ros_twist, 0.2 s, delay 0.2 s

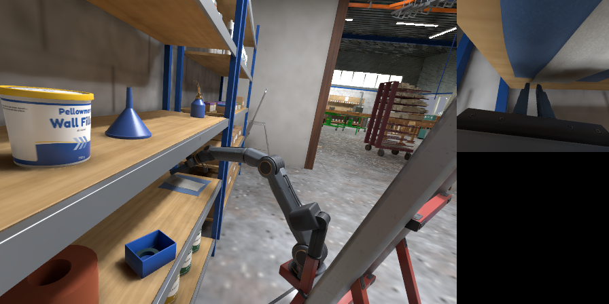R 1026 318 29, 53 62 -57, -70 70 12, 18. Camera -210 855 533, 77 -59 -25, -59 -80 11

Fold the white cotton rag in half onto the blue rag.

twist: {linear: {x: -0.124, y: -0.008, z: 0.120}, angular: {x: -0.15, y: -0.07, z: 0.01}}
gripper: {position: 0.036}
